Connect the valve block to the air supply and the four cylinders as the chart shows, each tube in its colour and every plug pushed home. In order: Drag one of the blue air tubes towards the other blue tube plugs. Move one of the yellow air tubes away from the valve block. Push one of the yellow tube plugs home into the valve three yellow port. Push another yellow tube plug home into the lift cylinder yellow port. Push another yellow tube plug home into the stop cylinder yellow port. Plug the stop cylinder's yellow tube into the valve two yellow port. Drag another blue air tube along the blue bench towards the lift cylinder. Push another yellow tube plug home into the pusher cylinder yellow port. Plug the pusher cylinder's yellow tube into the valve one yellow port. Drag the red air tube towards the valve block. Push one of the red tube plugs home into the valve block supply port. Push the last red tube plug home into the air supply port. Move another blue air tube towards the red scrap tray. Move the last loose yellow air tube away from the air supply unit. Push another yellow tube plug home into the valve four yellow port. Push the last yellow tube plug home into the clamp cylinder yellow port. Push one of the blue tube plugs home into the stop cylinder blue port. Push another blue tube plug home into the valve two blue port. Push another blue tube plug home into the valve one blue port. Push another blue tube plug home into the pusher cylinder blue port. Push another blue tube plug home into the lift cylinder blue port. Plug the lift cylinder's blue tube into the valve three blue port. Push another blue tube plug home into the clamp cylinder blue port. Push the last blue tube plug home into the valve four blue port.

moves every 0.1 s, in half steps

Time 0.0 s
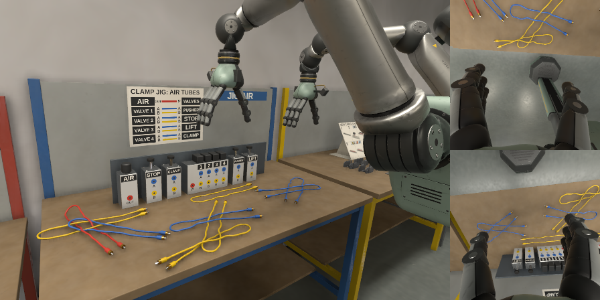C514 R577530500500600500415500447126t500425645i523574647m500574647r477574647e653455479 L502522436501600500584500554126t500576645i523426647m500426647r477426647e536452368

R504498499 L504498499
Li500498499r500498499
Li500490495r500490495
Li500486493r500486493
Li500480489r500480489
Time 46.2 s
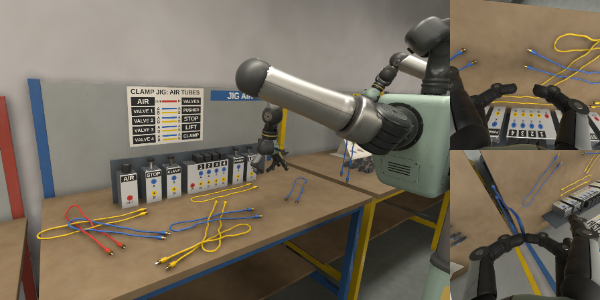C514 R677530594452587507417457464000t500490630i523578645m500506633r477577645e758492537 L543583497495600507417500445024t500522629i523397629m500480630r477397629e520494426

hold
hold
hold
hold
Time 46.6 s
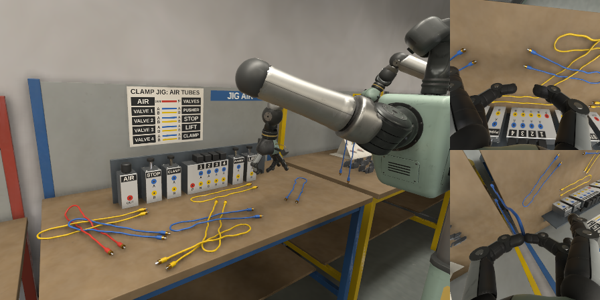C514 R677530594452587507417457464000t500490630i523578645m500506633r477577645e758492537 L543583497495600507417500445024t500522629i523397629m500480630r477397629e520494426

hold
hold
hold
hold
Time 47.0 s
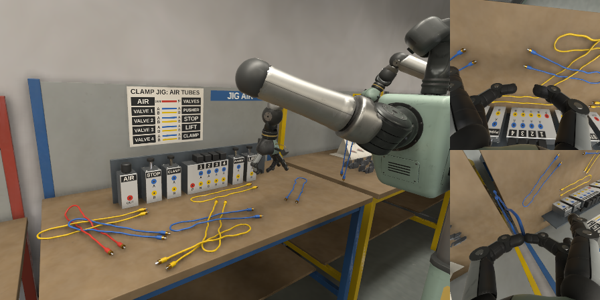C514 R677530594452587507417457464000t500490630i523578645m500506633r477577645e758491537 L543583497495600507417500445024t500522629i523397629m500480630r477397629e520494426

hold
hold
hold
hold
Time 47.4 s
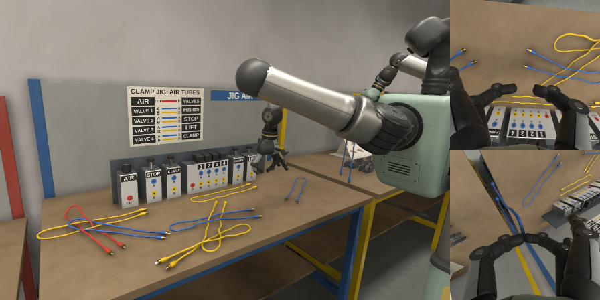C514 R677530594452587507417457464000t500490630i523578645m500506633r477577645e758491537 L543583497495600507417500445024t500522629i523397629m500480630r477397629e520494426

hold
hold
hold
hold
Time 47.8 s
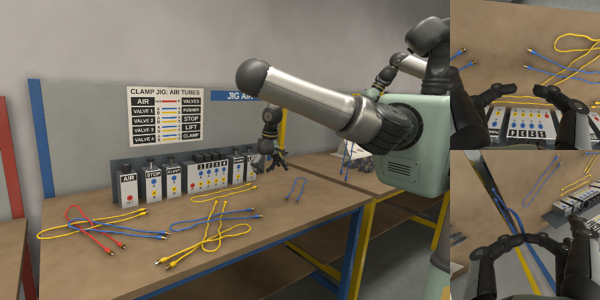C514 R677530594452587507417457464000t500490630i523578645m500506633r477577645e758491537 L543583497495600507417500445024t500522629i523397629m500480630r477397629e520494426

hold
hold
hold
hold
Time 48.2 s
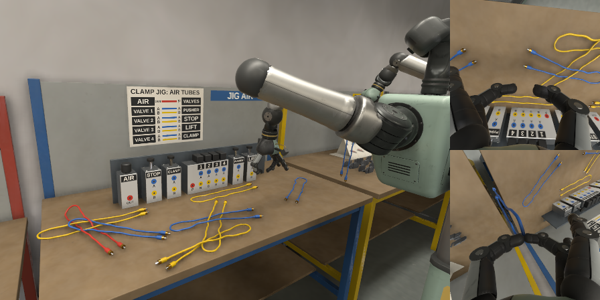C514 R677530594452587507417457464000t500490630i523578645m500506633r477577645e758492537 L543583497495600507417500445024t500522629i523397629m500480630r477397629e520494426

hold
R479498494501496497500
R460500492501490497500e472486519
R451500490501488497500
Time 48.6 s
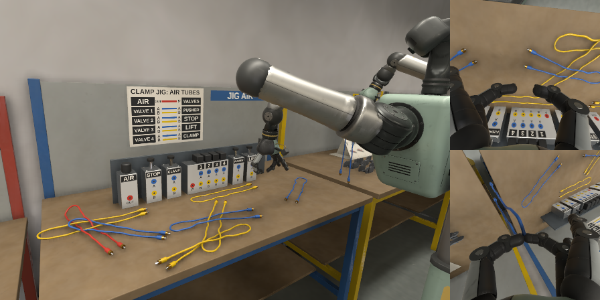C514 R673530593453588506418459461000t500490630i523578645m500506633r477577645e755490539 L543583497495600507417500445024t500522629i523397629m500480630r477397629e520494426

R453500492502488499500
R455498489502488499500
R455498489501488497500
R455500491501488497500
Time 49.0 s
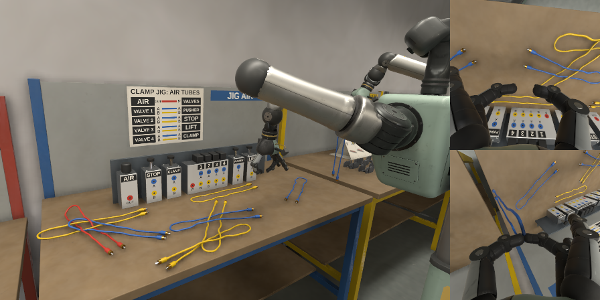C514 R663530592454589502421460453000t500490630i523578645m500506633r477577645e749486542 L543583497495600507417500445024t500522629i523397629m500480630r477397629e520494426

R453500492502488499500
R453500492502488499500
R455500491502490499500
R455498491502490499500
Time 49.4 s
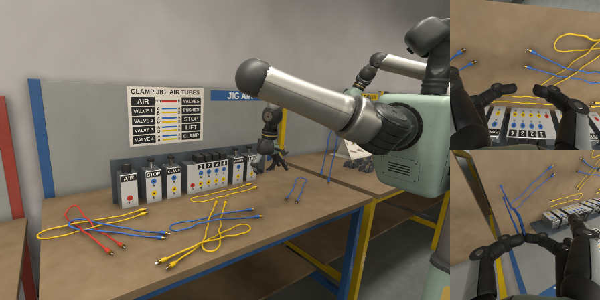C514 R654531591455589500424462447000t500490630i523578645m500506633r477577645e742482545 L543584497495600507417500445024t500522629i523397629m500480630r477397629e520494426

R460502492502488499500e465480509
R472520492503488497500
R489542491505490496500
R495562485506488494500
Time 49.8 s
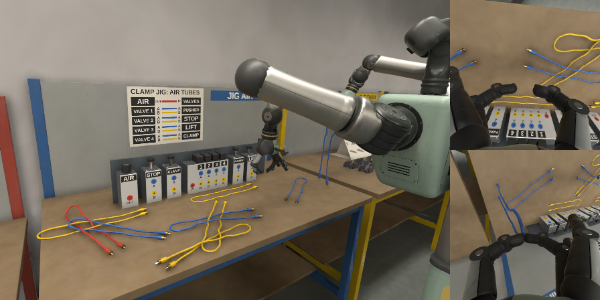C514 R646536589458591498429465439000t500490630i523578645m500506633r477577645e737480546 L543584497495600507417500445024t500522629i523397629m500480630r477397629e520494426

R493572479506488494500
R487570464504488492500t500518486i500498500m500472476r500499501e491526519
R478566450502488493500t500515489i500496501m500476481r500496502e488526521
R473562441502490493500t500512492m500481487e485518517
